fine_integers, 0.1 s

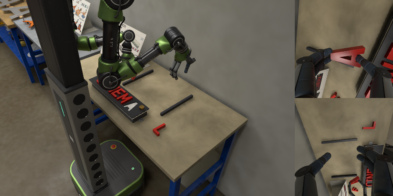R 372 -313 273, 0 1 -100, -100 0 0, 64, tips 0 -41 145, 12 40 147, -12 40 147. L 321 34 125, 26 -14 -95, -95 -21 -23, 57, tips 0 37 145, 12 -37 147, -12 -38 147. Base. Camera -412 -993 961, 49 59 -64, 77 -64 0
37236,-31260,27337,-22162,22185,102,6394,0,-4106,14518,1152,3997,14679,-1152,3998,14667,32053,3422,12501,-23473,19386,-4522,5690,0,3674,14460,1151,-3670,14657,-1152,-3783,14666,0,0,0

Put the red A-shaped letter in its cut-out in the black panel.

37247,-31270,27329,-22159,22182,103,6409,0,-4062,14515,1151,4029,14681,-1152,4032,14670,27963,-2728,12486,-23858,20346,-3341,4184,0,1358,13952,1152,-1681,14259,-1151,-1513,14252,-12,-4,0
